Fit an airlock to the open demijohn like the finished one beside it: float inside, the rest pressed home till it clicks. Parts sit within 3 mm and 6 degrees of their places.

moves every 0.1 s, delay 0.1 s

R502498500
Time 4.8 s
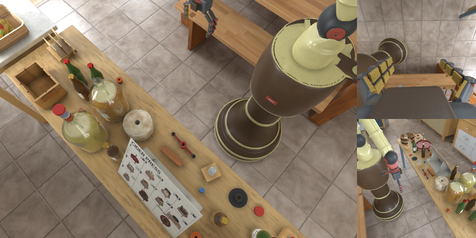C568 R519709450500600500426500567132e588564423

B502497500
B508491500
B516482500
B524473500
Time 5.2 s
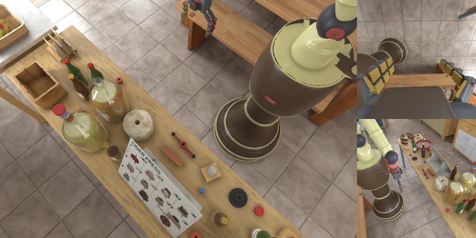C568 R517708450500600500426500568132e586564423

B530464499
B536457499
B541451499
B544448500
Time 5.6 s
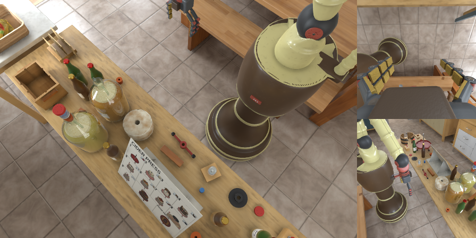C568 R493709451500600500426500568132e561565425

B546446500
B545447500
B543449499
B540453499
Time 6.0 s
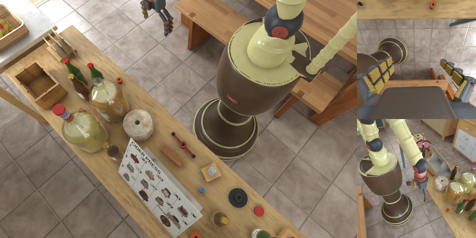C568 R465709452500600500426500568132e533564426

B536458499
R503498500 B529466500
B522475500
B514484500
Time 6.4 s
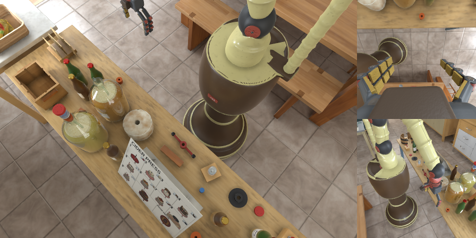C568 R446709453501600500427501568132e515564426

hold
hold
hold
hold
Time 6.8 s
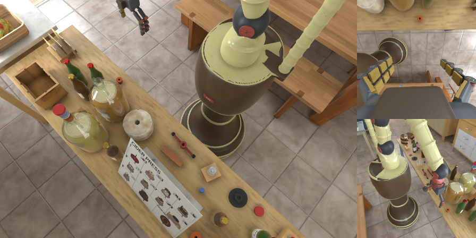C568 R445708453500600500427500568132e513564426

hold
hold
hold
hold
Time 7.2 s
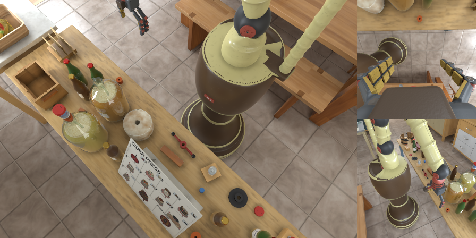C568 R444709453500600500427500568132e512565426

R502498500500500500460
R499502498500500500460
R495506495500500500460
R491511491
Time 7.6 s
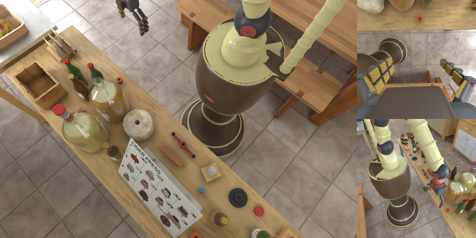C568 R443710452501600500427501568128e510566426

R487514489500500501460
R484519485500500500460
R481522483500500500460
R477527480500500501460
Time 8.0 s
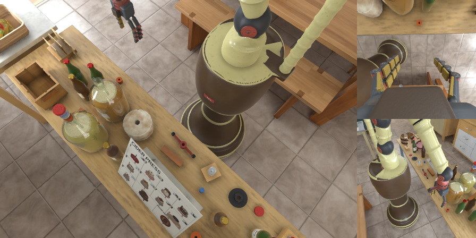C568 R436718446501600500427501568094e502571425

R472529477500499501468
R471530475
R472530475
R474532476
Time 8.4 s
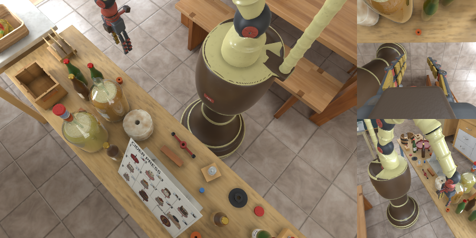C568 R424731437502600500426501567062e489582422

R476533478499500502500
R479536481
R483538484
R488539488
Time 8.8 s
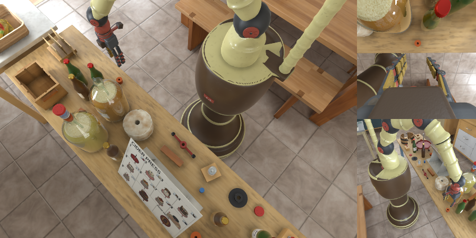C568 R414746429501600500426501567062e478594419

R491536491
R495531495
R497525498
R499518499
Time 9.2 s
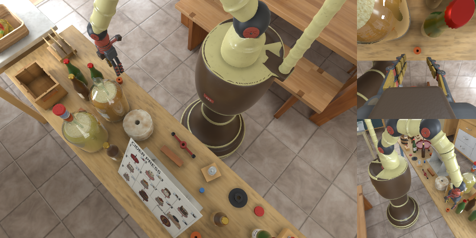C568 R411760426501600500426501567062e471605419

R500512499
R500505499
hold
hold
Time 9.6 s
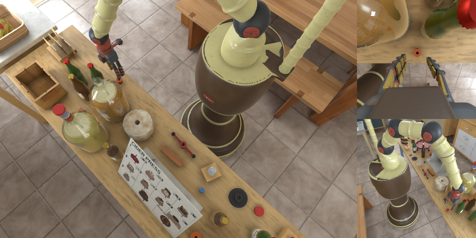C568 R411764426500600500426500567062e470608418

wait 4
R502497501
R502496501
hold
hold
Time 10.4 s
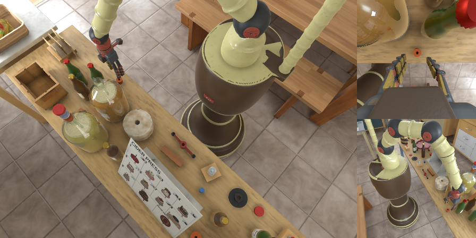C568 R411763426500600499426500567062e470608419

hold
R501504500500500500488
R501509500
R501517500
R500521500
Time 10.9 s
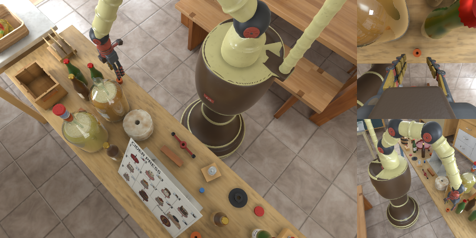C568 R411766426500600499426501567062e469611419

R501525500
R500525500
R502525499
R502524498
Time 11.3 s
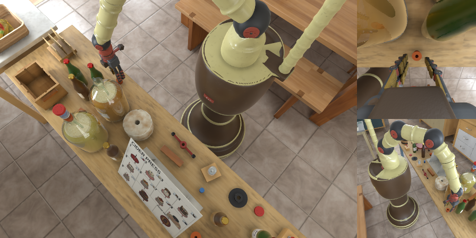C568 R410777426501600499426501567050e465620419

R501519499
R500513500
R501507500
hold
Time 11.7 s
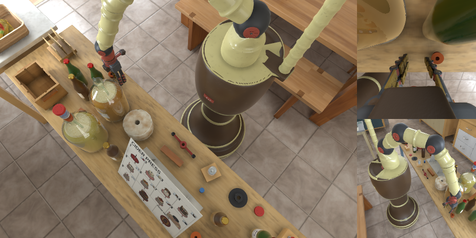C568 R410785426500600499426501567050e463626419

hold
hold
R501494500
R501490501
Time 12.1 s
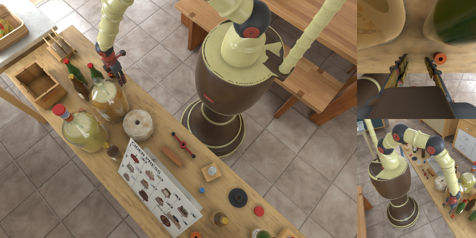C568 R410785425500600499426500567050e464625419

R500485501
R500483501
R496481504
R491481508
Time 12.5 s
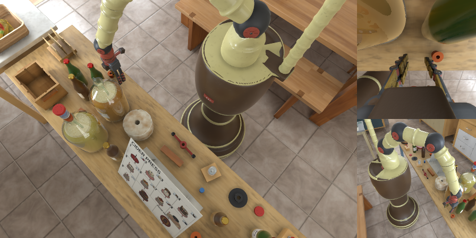C568 R409779426500600500426500567050e465621419

R484486513
R481493516
R480498517
R479499515
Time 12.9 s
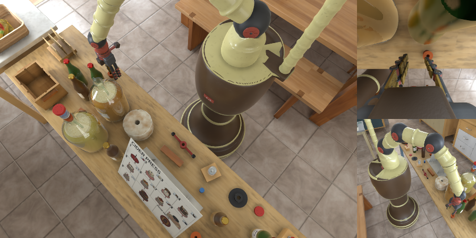C568 R402776432500600499426501567050e464622423

R483505512
R489513509
R494517505
R498516502
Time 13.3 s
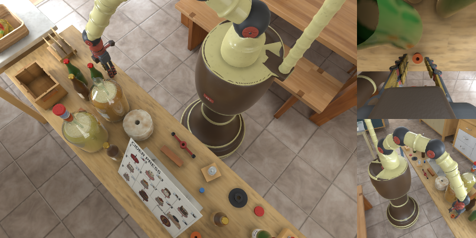C568 R396781436501600499426501567050e461630425

R501512501
R502508500
hold
hold
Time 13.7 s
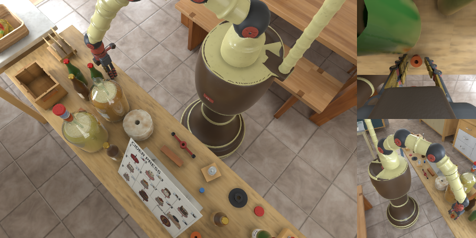C568 R396785436500600499426501567050e460633425

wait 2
R502500500
R502501500500500500460
R502501500500500500460
R501498500500500500460
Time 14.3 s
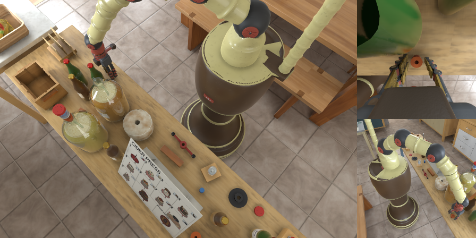C568 R396786436500600499426501567050e460634425

hold
hold
R502498500500500500460
R502498500500500501460
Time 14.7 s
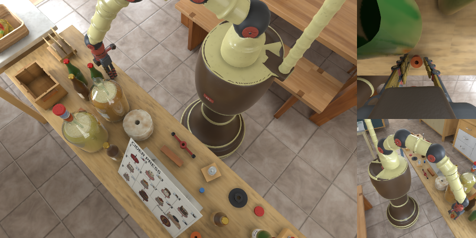C568 R396786436500600499426501567036e460634425

hold
R501498500500500500500
hold
hold
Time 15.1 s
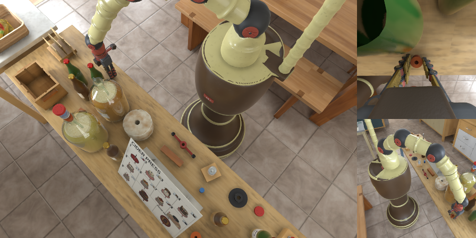C568 R396786436500600500426500567034e460634425

hold
R502493501
R502487501
R502479501
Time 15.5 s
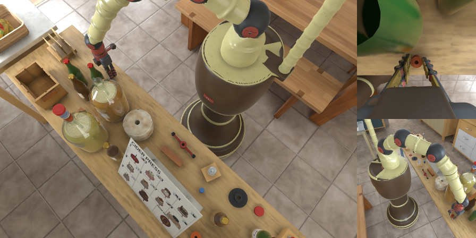C568 R396784436500600500426500567034e461632425

R503473500
R503466500
R503461500
R504454499
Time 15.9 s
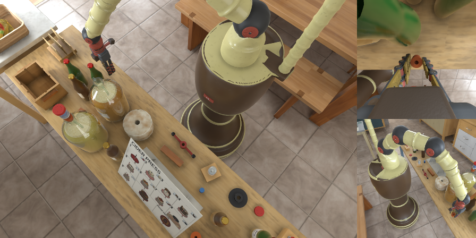C568 R397772436500600500426500567034e464621425

R505449498
R506445497
R507445495
R507444494
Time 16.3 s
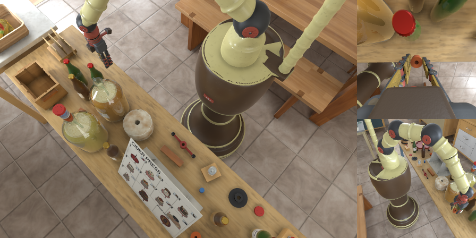C568 R399751435499600500426500567034e471605423

R507445493
R508445490
R509447487
R508448482
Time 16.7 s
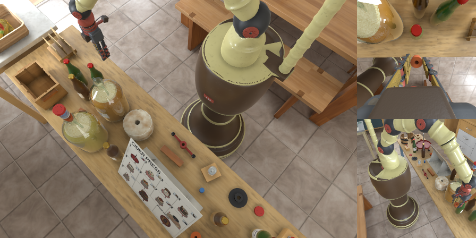C568 R401730431499600500426500567034e480590419

R507451477
R505455471
R503459467
R504464462
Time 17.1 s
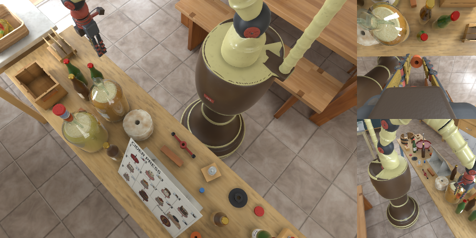C568 R403712420500600500426500567034e487579413

R504467458
R506475455
R506481453
R506491454
